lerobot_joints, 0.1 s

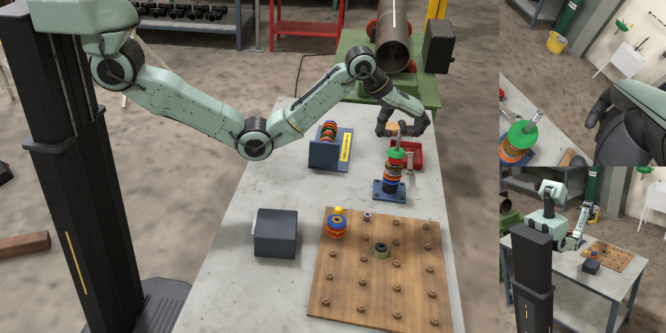R joints -11 52 84 -1 -96 1, 806 158 238, 5 1 -100, 98 17 5, 27, tips 22 24 129, 22 89 131, 8 52 89, -14 48 79. Torso joints 615. Base. Camera 674 -1000 894, -21 80 -56, 97 24 -2
{"j1.pos": -11.0, "j2.pos": 52.1, "j3.pos": 84.3, "j4.pos": -0.7, "j5.pos": -96.3, "j6.pos": 0.9, "grip.pos": 24, "thumb_x.pos": 22.1, "thumb_y.pos": 23.9, "thumb_z.pos": 128.8, "index_x.pos": 22.4, "index_y.pos": 88.8, "index_z.pos": 130.8, "middle_x.pos": 7.9, "middle_y.pos": 52.1, "middle_z.pos": 89.2, "ring_x.pos": -13.6, "ring_y.pos": 48.5, "ring_z.pos": 79.3, "t1.pos": 615.0, "forward.pos": 0.0, "left.pos": 0.0, "turn_left.pos": 0.0}

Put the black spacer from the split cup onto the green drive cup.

{"j1.pos": -6.6, "j2.pos": 48.7, "j3.pos": 86.8, "j4.pos": 1.8, "j5.pos": -95.7, "j6.pos": -0.2, "grip.pos": 19, "thumb_x.pos": 22.0, "thumb_y.pos": 27.0, "thumb_z.pos": 128.2, "index_x.pos": 22.4, "index_y.pos": 86.6, "index_z.pos": 129.8, "middle_x.pos": 7.9, "middle_y.pos": 52.1, "middle_z.pos": 87.8, "ring_x.pos": -13.7, "ring_y.pos": 48.4, "ring_z.pos": 78.6, "t1.pos": 615.0, "forward.pos": 0.0, "left.pos": 0.0, "turn_left.pos": 0.0}
